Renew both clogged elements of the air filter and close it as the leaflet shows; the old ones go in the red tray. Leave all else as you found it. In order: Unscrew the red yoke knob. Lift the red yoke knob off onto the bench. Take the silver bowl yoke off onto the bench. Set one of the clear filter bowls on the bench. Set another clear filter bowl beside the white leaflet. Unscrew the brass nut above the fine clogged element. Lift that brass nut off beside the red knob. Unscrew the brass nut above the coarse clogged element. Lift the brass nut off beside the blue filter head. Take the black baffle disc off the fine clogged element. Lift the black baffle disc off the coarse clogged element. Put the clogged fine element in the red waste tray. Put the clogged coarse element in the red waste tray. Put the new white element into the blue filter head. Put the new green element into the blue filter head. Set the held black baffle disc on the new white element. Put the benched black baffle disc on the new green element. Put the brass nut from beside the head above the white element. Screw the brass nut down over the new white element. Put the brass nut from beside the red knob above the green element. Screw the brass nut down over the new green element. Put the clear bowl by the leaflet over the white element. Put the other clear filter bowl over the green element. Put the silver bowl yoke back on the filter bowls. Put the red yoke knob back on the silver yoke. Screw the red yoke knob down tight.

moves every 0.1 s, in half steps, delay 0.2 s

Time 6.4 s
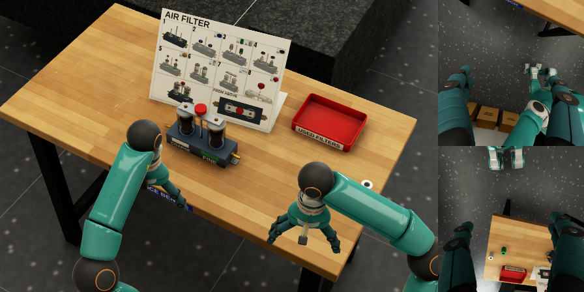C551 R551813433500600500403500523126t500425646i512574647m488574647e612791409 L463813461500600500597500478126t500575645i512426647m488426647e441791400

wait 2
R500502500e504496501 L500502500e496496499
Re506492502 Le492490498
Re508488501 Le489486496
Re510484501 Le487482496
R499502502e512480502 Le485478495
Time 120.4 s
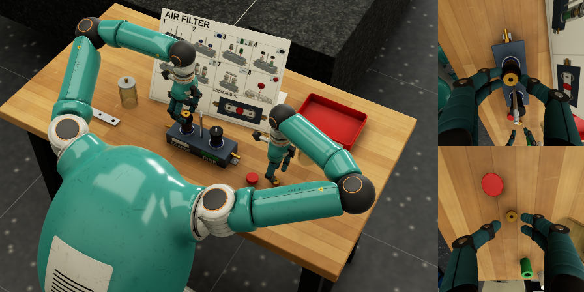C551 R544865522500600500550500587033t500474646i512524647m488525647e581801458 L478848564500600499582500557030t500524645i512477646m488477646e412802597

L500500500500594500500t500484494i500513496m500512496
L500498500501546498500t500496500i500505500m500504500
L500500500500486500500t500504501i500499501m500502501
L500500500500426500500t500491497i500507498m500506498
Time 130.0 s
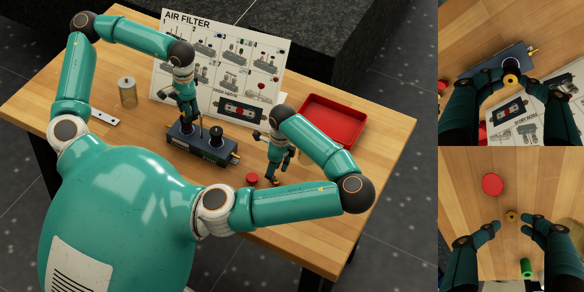C551 R544865522500600500550500587033t500474646i512524647m488525647e581801458 L478848564501600500451500587024t500521643i512479646m488481645e409792594

L502500501500608500500t500503501i500498500m500497501e504520508
L502500501500620500500t500503501i500497500m500496501
L500500500500620500500t500503501i500498501
L502500501500620500500i500498501m500498501
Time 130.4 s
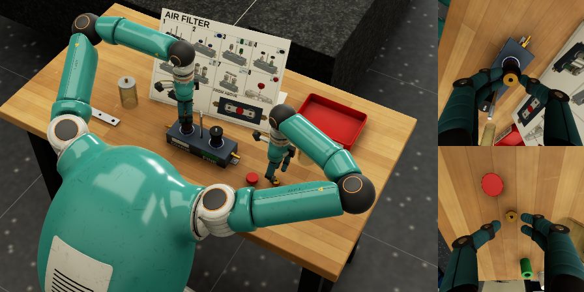C551 R544865522500600500550500587033t500474646i512524647m488525647e581801458 L478848564501600500518500598028t500523644i512477646m488478646e410796596

L502500501500620500500t500502501e511522506
L501500498500620500500
L501500498500622500500t500493500i500508500m500508500
L501502498500622500500t500496499i500503499m500503499e507518504
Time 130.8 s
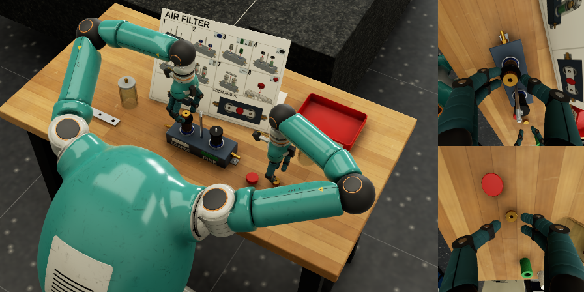C551 R544865522500600500550500587033t500474646i512524647m488525647e581801458 L478848564500600499588500548033t500525645i512476647m488476647e412801597

L501500498500594500500t500484494i500513496m500512496
L499500497500546500500t500496500i500505500m500505500
L500500500500484500500t500503501i500502501m500502501
L500500500500426500500t500494498i500504499m500503499
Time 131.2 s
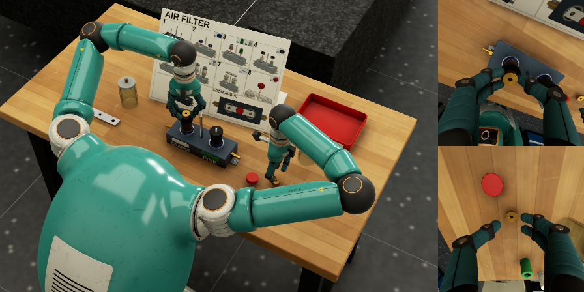C551 R544865522500600500550500587033t500474646i512524647m488525647e581801458 L478848564500600499599500485017t500518644i512483645m488484645e413805598

L499500502500392500500t500477489i500516493m500515493
L499500502500380500500t500465479i500526486m500525487
L499500502500380500500i500526487m500524488
L497498501500380500500t500467480i500528487m500526488
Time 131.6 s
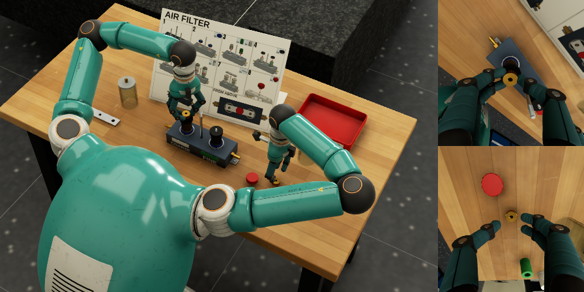C551 R544865522500600500550500587033t500474646i512524647m488525647e581801458 L478848564500600499586500551014t500516644i512484645m488486644e412801597

L496498501500380500500e490470491
L496498501500380500500m500525488
L496498499500380500500t500482492i500514494m500513495
L494498498500378500500t500500499i500500499m500500499
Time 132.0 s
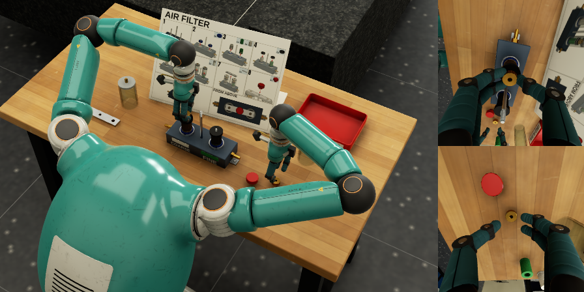C551 R544865522500600500550500587033t500474646i512524647m488525647e581801458 L478848564501600500504500600013t500516643i512485645m488486645e410796595

L495500496500406500500t500501500i500498500m500499500
L497500497500454500500t500502500i500497500m500498500
L498500499499514502500t500502500i500496500m500497500e501496498
L500500500499574502500t500502500
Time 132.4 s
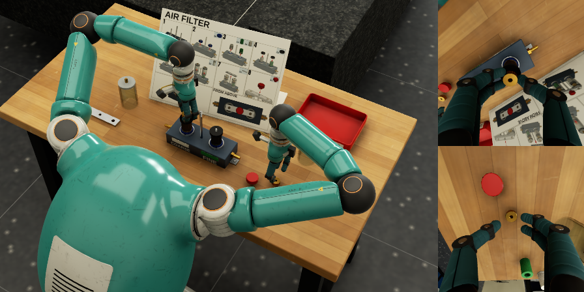C551 R544865522500600500550500587033t500474646i512524647m488525647e581801458 L478848564501600500452500588019t500519644i512483645m488484645e409793594

L502500501500610500500
L502500501500620500500
L502500501500620500500
L503500499500620500500t500502501i500497501m500497501e508522507
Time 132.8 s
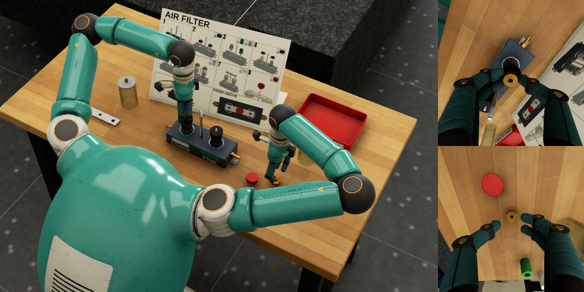C551 R544865522500600500550500587033t500474646i512524647m488525647e581801458 L478848564500600500518500598023t500521644i512480645m488481645e410796596

L503500499500620500500t500503501m500496501
L501500498500620500500t500504501i500497501m500496501
L501500498500620500500t500497501i500507501m500503501e509520505
L501500498500622500500t500491501i500509501m500506501
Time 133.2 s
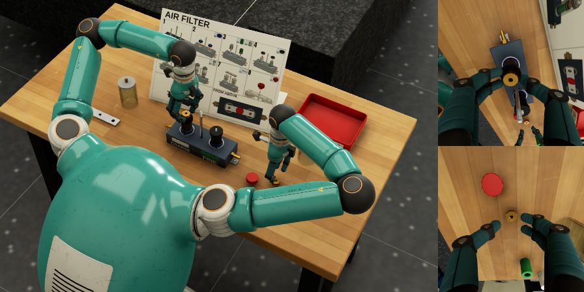C551 R544865522500600500550500587033t500474646i512524647m488525647e581801458 L478848564500600499588500548029t500523645i512477646m488478646e412802597

L500500500500594500500t500496499i500503499m500502499
L500500500500546500500t500483493i500512495m500514495
L500500500500484500500t500472484i500522489m500523490
L500498500500426500500t500465478i500528486m500528487
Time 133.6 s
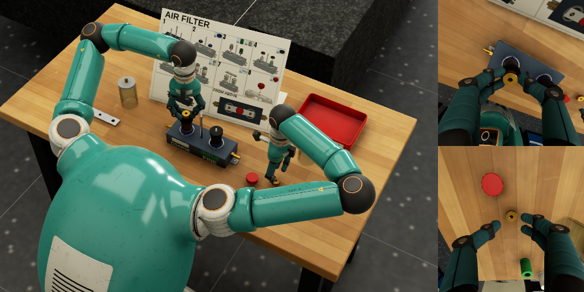C551 R544865522500600500550500587033t500474646i512524647m488525647e581801458 L478848564500600499599500485017t500518645i512483646m488483645e414805598

L499498502500392500500
L497498501500380500500t500470483i500523489m500522490e483470495
L497498501500380500500t500472485i500522490m500521491
L497498501500380500500t500469482i500524488m500524489
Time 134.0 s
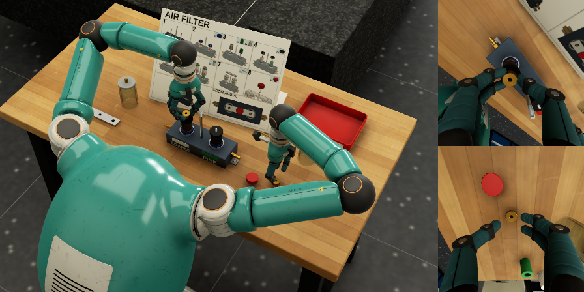C551 R544865522500600500550500587033t500474646i512524647m488525647e581801458 L478848564500600499586501551013t500516644i512485645m488486645e412801597

L496498499500380500500t500466479i500527487m500526487
L496498499502378501500
L496498499502380501500t500481492i500514495m500514495e493470489
L496498499500380500500t500501500i500500501m500500501
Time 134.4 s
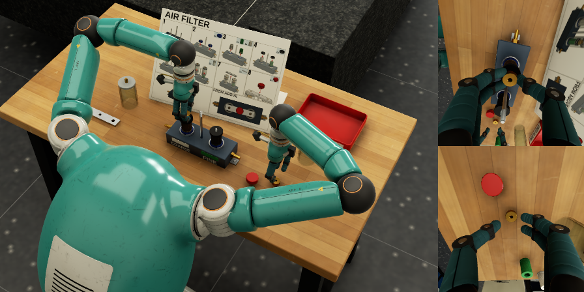C551 R544865523500600500550500587033t500474646i512524647m488525647e581801458 L478848564500600500514500599013t500516644i512485645m488486645e410796596

L496498499500406500500t500502500i500499500m500499500
L498500499500454500500t500502500i500497500m500498500
L500500500500514500500t500502499i500496499m500497499
L500500500500574500500t500504500i500494500m500495500
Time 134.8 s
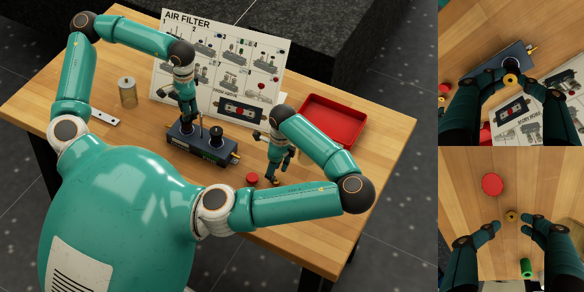C551 R544865522500600500550500587033t500474646i512524647m488525647e581801458 L478848564501600500452500588019t500519644i512484646m488483646e409792594

L500500500500608500500t500506500i500494500m500493500e505516506
L502502501500620500500t500505501i500495501m500495501
L503500499500620500500t500503501
L503500499500620500500
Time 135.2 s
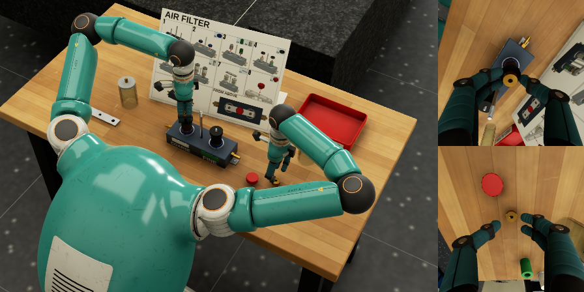C551 R544865522500600500550500587033t500474646i512524647m488525647e581801458 L478848564500600500518500598030t500524644i512477646m488477646e410796595

L503500499500620500500
L503500499500622500500
L501500498500622500500t500493500i500508500m500508500e509520505
L501500498500620500500t500496500i500502500m500502500
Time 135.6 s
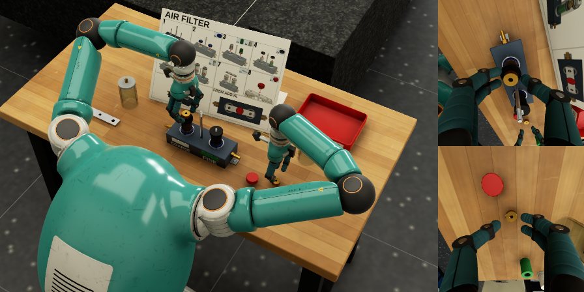C551 R544865522500600500550500587033t500474646i512524647m488525647e581801458 L478847564500600499588500548032t500525645i512476646m488476646e412802597

L501500498500592500500t500485495i500512497m500512497
L500502500500546500500t500496500i500505500m500505500
L500500500500486500500t500500501
L500500500500426500500t500496499i500503499m500502499
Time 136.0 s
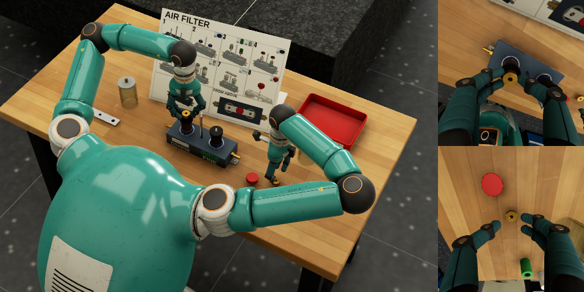C551 R544865522500600500550500587033t500474646i512524647m488525647e581801458 L478848564500600499599500485017t500517644i512483646m488484645e414805598

L501500503500392500500t500480491i500515494m500514494e489474494
L501500503500380500500t500467480i500525487m500524488
L499498502500378500500t500465478i500527486m500525487
L497498501500380500500i500529485m500526487
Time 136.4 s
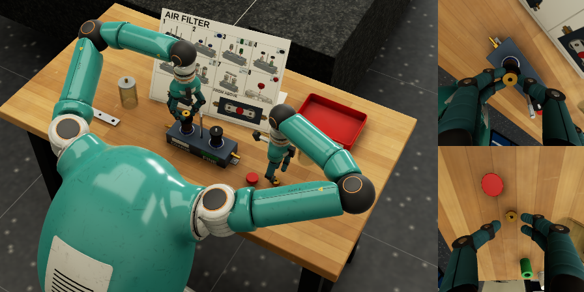C551 R544865522500600500550500587033t500474646i512524647m488525647e581801458 L478848564500600499586500551014t500516644i512484646m488486645e412801597

L496498501500380500500
L496498499500380500500m500525488e488468490
L496498499500380500500t500482491i500515494m500513495
L494498498500380500500t500499500i500500501m500500501
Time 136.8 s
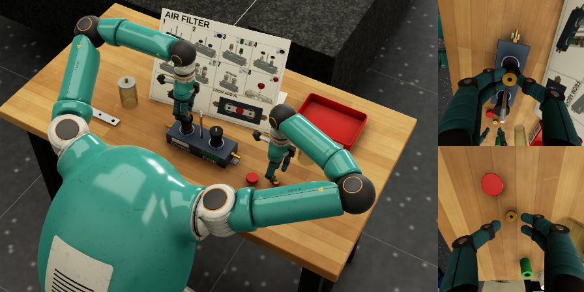C551 R544865523500600500550500587033t500474646i512524647m488525647e581801458 L478848564500600499515501599013t500515643i512484645m488487645e410796595

L495498496500406500500t500501500i500499500m500498500
L497498497500452500500t500502500i500497500m500498500
Lt500502499i500496499m500497499
Lt500504500i500494500m500494500
